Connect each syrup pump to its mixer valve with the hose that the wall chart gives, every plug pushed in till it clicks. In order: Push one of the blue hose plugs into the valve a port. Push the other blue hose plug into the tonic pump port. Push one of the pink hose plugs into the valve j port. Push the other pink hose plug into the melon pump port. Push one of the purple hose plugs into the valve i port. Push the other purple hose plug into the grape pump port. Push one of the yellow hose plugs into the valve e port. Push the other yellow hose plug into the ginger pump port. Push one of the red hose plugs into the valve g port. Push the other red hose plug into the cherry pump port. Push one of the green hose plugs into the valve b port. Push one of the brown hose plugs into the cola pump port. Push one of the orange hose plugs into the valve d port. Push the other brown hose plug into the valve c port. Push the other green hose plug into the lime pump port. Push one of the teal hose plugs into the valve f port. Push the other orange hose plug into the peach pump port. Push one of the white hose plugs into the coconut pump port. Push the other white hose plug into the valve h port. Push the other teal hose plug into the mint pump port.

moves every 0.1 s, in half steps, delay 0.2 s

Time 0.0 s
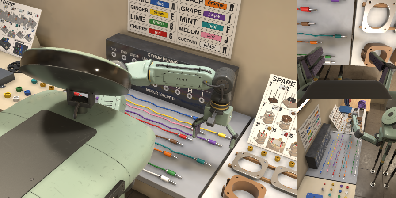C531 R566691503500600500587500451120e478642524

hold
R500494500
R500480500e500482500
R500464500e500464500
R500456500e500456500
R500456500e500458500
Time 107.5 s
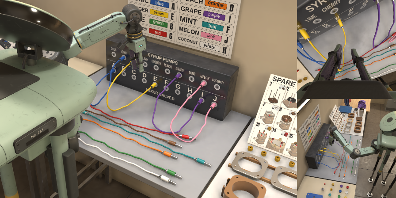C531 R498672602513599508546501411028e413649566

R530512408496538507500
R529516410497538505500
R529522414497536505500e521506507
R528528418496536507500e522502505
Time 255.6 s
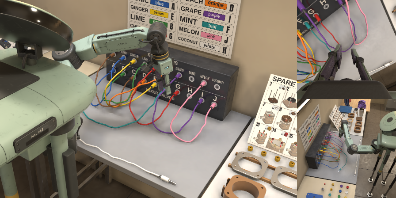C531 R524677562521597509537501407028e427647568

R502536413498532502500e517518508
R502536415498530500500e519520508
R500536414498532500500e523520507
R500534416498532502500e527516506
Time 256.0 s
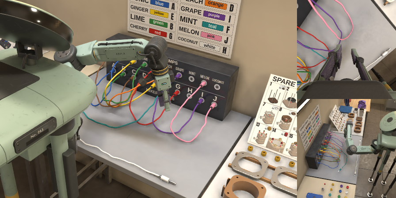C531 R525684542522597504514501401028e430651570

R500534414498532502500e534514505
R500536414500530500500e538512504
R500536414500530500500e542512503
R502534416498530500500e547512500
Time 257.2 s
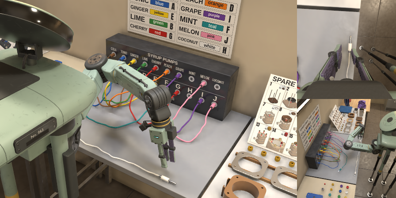C531 R524706490519598489449500414028e460657568

hold
hold
hold
R491520506
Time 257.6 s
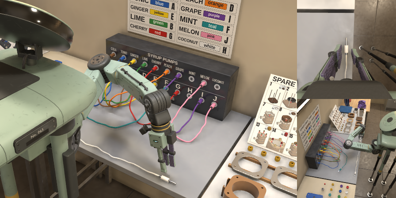C531 R524707488518598489448500415028e460657568

R481540510
R486544509
R495538505
R498534502
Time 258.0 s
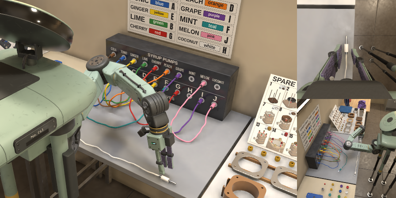C531 R522712489518598488448500415028e457661570

R498528502
R498522500
R500516500
R502510500e500498500
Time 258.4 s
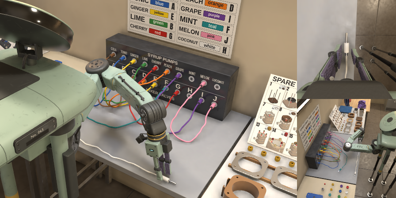C531 R521719490518598489448500415028e457664570

hold
hold
R500502500500500500472
hold
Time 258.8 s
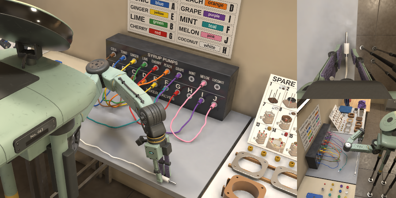C531 R521721490519598489448500415028e457664570

hold
hold
hold
hold
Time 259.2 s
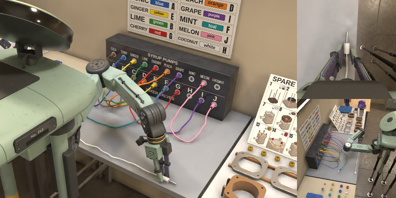C531 R521721490519598489448500415016e457663570

hold
hold
hold
hold
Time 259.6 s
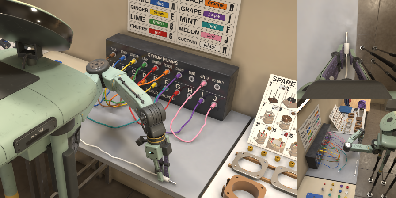C531 R521721490519598489448500415015e457664570

R500474500498494500500
R502446502498488500500
R510432519500478500500
R521434535500470500500e483460494
R533442556500464500500e477462495
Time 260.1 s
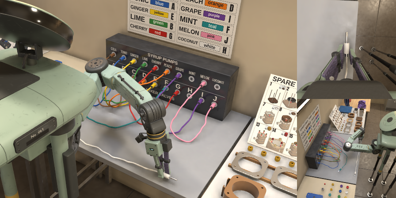C531 R522713490520597489453500412015e456659570

R541454566500462500500e478472497
R544458571500462500500e482474496
R544458573500462498500
R544456573500462498500
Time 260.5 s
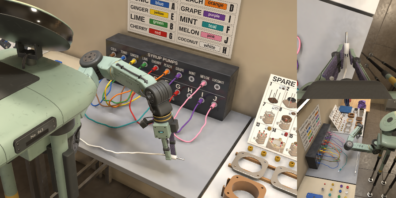C531 R529701503521598495479499402015e452653569

R544456573502464498500
R546458571502464498500
R544458571502462498500e520496494
R542458570500462498500e522500494
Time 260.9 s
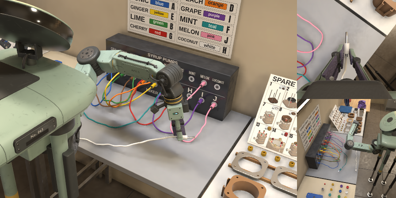C531 R539692519523597501507499400015e451648567

R542460572500462498500e519484490
R543458575502462498500e519474486
R542460572502464498500e524474483
R543466575502464498500e527478481
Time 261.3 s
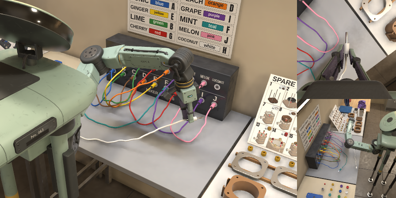C531 R549682535522597507536499407015e456646565

R545470577502462498500e533480480
R546478579502462498500e539484480
R547486578502464498500e543490479
R548492580502464498500e548496478
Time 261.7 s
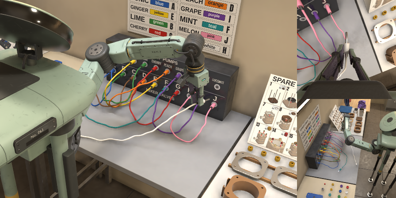C531 R558675552519597514561499420015e463641561

R547500578502464498500e552502478
R542518570502468498500e549512482
R537538557502474498500e539520488
R523542534502486498500
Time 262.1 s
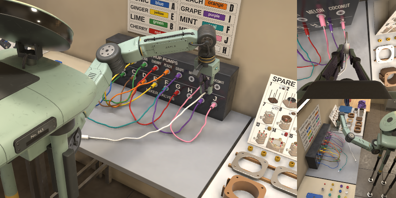C531 R568674569515597518580499440015e475642556

R511538515
R502524502
hold
R500500498500500500500
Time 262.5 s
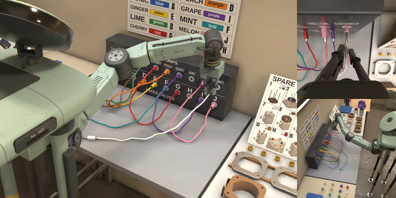C531 R573682576513597521585500447015e477646556

hold
hold
hold
R502500502
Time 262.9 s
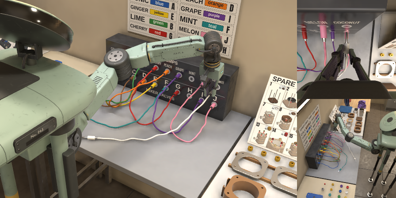C531 R573682575513597521585500447015e477646556

R505500507
R506500509
R506498509
R506498509
R507500508
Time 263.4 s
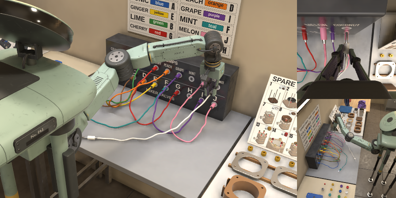C531 R574682577513597521585500447015e479646556

R507500508
R506500509
R506500509
R508500510
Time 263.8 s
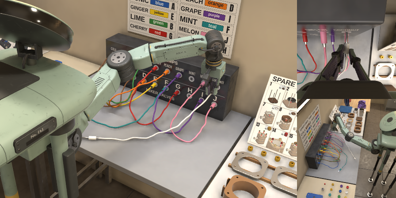C531 R575682579513597521585500447015e481647555

R506500509
R506500509
R508500512
R510500512502500498500
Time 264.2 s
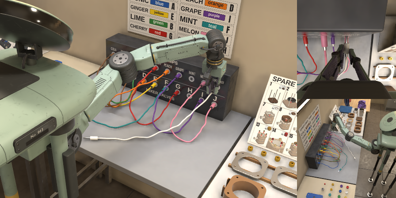C531 R576682581513597520585500448015e483647554

R510500512
R510500512
R511500517
R513502517
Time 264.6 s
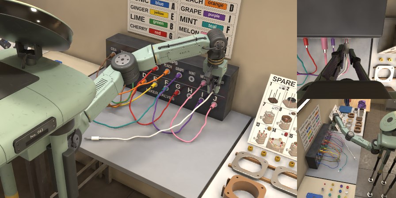C531 R577682582512597520585500448015e485648552

R513502517
R511502517
hold
hold
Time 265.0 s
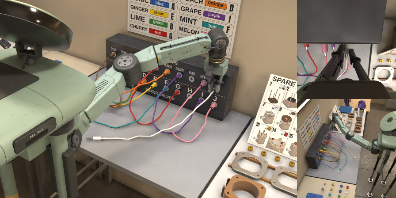C531 R578682584512597520585500448015e487648551

R505502505
R502502500503500497515
R500502500502500498513
hold
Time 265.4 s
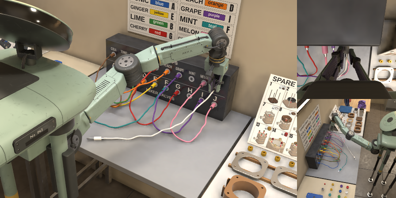C531 R578682584513597520585500448015e487648551

hold
hold
R500500500
R500494500
